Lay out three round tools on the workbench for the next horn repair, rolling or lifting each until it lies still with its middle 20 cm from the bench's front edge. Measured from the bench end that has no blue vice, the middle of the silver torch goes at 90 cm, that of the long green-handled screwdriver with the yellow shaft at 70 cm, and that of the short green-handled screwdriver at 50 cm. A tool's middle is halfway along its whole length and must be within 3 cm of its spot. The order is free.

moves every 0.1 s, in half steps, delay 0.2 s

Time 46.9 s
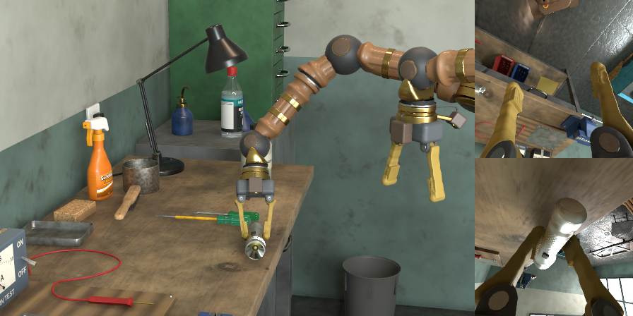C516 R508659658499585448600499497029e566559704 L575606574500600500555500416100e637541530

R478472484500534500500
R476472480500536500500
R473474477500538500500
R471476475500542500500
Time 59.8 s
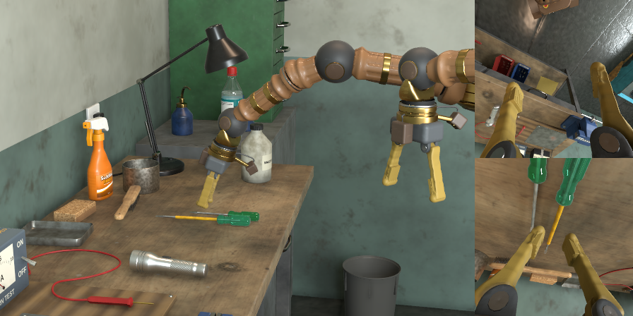C516 R477655704467594507479500402029e557561677 L575606574500600500555500416100e637541530

R507512503
R506510501
R508510500
R508510500
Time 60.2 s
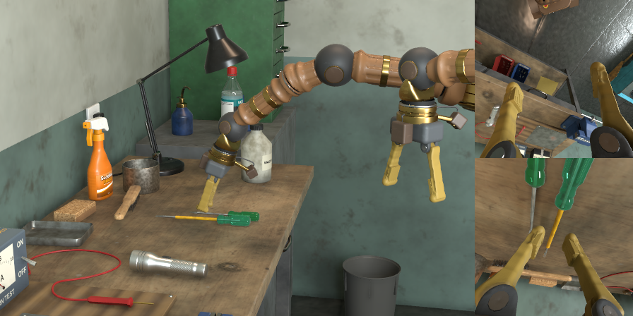C516 R477657704467594507479500402029e557563677 L575606574500600500555500416100e637541530

R508510500
R507510503
R507510503
R507512503
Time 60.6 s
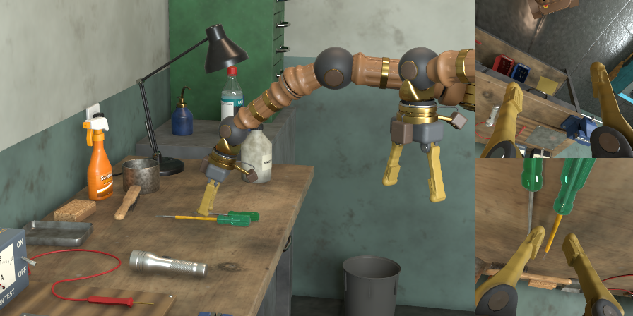C516 R477660703467594507479500402029e556565677 L575606574500600500555500416100e637541530

R507512503
R507510503
R509510502
R509510502
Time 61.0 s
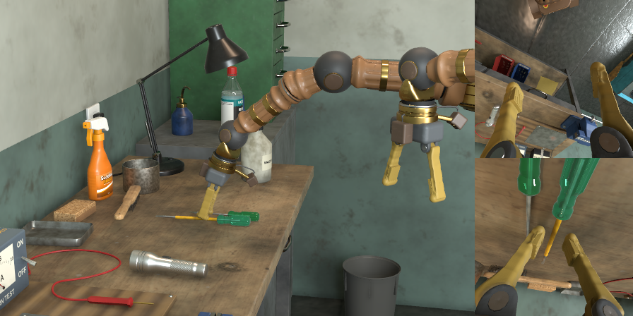C516 R477662703467594507479500402029e556567677 L575606574500600500555500416100e637541530

R509508502
hold
R507498503
R507496503
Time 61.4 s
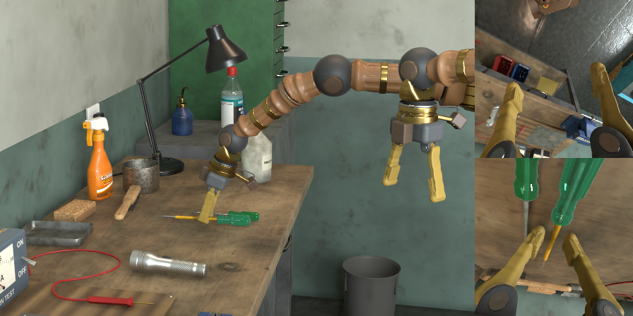C516 R477664703467594507479500402029e556568677 L575606574500600500555500416100e637541530

hold
hold
R507496503500500500490
R507496505500500500483
R507498505
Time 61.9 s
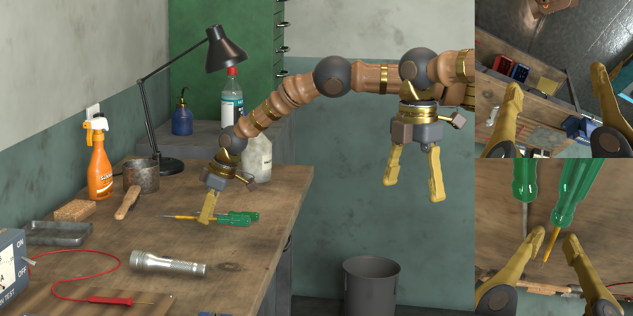C516 R477665703467594507479500402029e556569677 L575606574500600500555500416100e637541530

hold
hold
hold
R509496504500500502488
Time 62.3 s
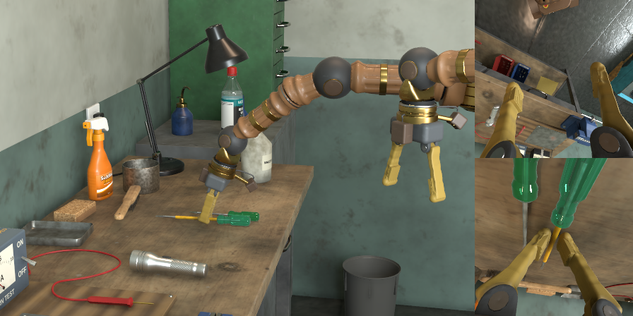C516 R477665703468594507479500402012e556570678 L575606574500600500555500416100e637541530

hold
hold
hold
R507494503
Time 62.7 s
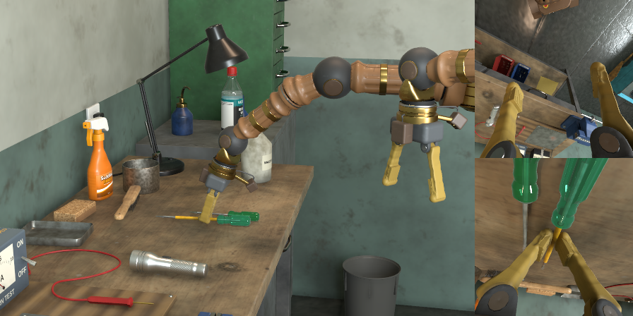C516 R477665704467594507479500402006e556569678 L575606574500600500555500416100e637541530

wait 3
R507492503
R506486501
R506478499
R505472495
R505466485
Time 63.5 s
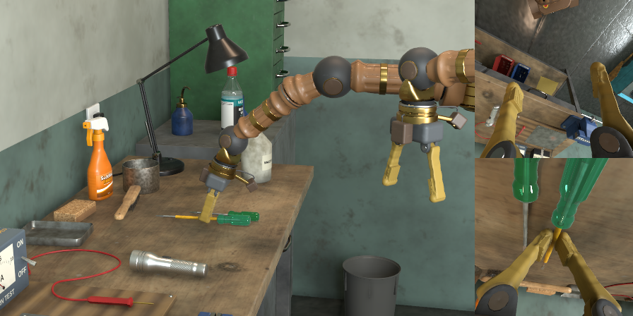C516 R477665703467594507479500402006e556569678 L575606574500600500555500416100e637541530

R503464475
R501464463
R499466453 L504498501
R497472445
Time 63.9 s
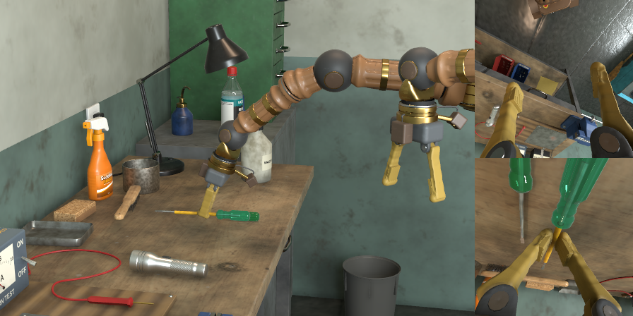C516 R476660700467594507479500402006e556564675 L575606574500600500555500416100e637541530

R496476440
R496486436
R497492433
R497500435
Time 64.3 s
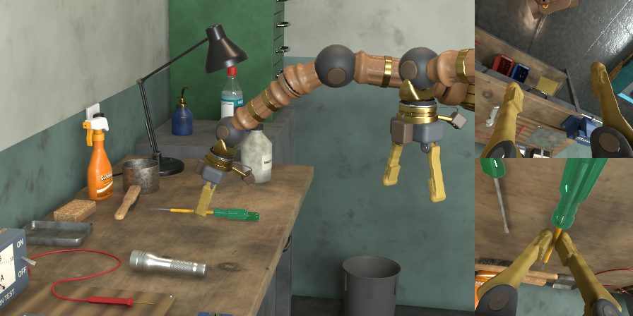C516 R475656690467594507479500402006e556562668 L575606574500600500555500416100e638541530

R498504437498500500500
R499508445
R501514453
R501518463
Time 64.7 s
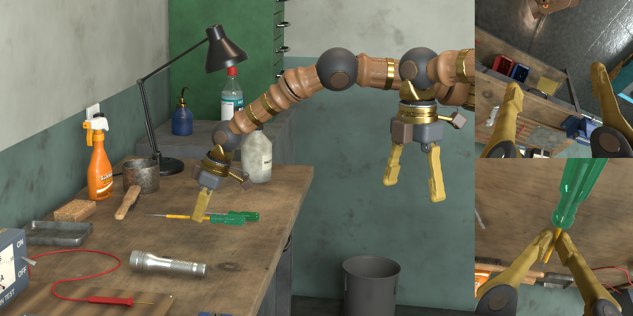C516 R473657681467594507479500402006e556562663 L575606574500600500555500416100e638541530

R503520473
R505516485
R507510495
R508504500
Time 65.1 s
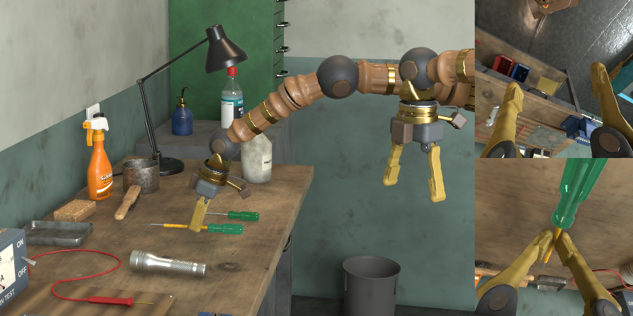C516 R472661675467594507479500402006e556566659 L575606574500600500555500416100e638541530

hold
hold
hold
hold
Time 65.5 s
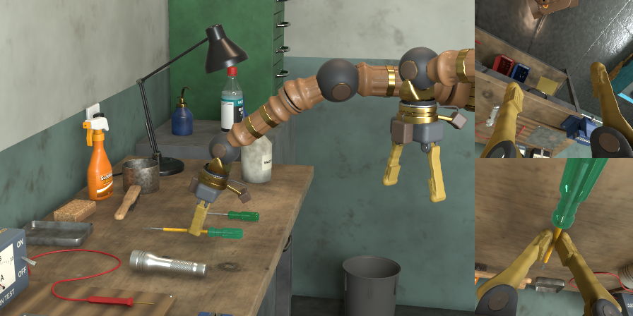C516 R472662674467594507479500402006e556568659 L575606574500600500555500416100e638541530

R507496507
R506500509
R506504509
R507504507
R507504505
hold
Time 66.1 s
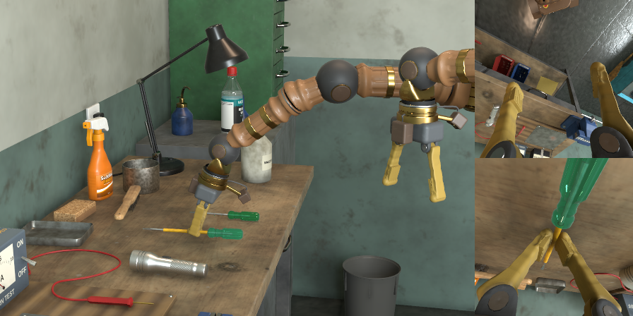C516 R472663674467594507479500402006e556569659 L575606574500600500555500416100e638541530

R507502505
hold
R509500504
R509500502
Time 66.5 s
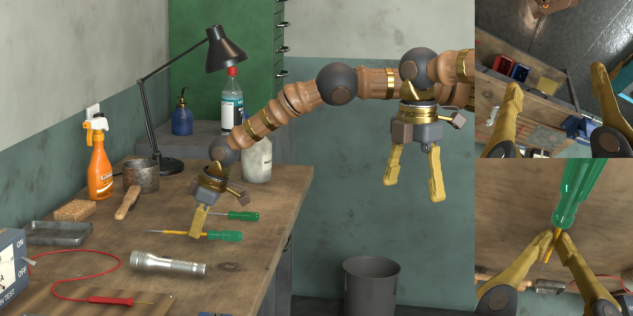C516 R472664675467594507479500402006e556570659 L575606574500600500555500416100e638541530

hold
R509500502
R509500504
R509494504 L504500501
